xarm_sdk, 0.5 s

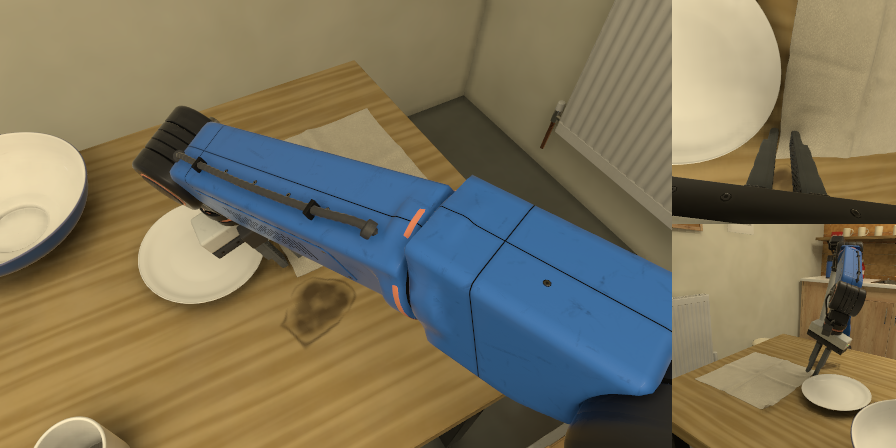R 404 -653 18, -34 0 -94, -94 1 34, 17. Camera 520 -246 647, -27 -54 -80, -89 46 -2
arm.set_servo_cartesian([404.1, -653.0, 18.2, 160.1, -0.3, -90.3])
arm.set_gripper_position(116)

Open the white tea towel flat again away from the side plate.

arm.set_servo_cartesian([406.5, -653.8, 43.8, 167.8, -0.2, -90.3])
arm.set_gripper_position(251)
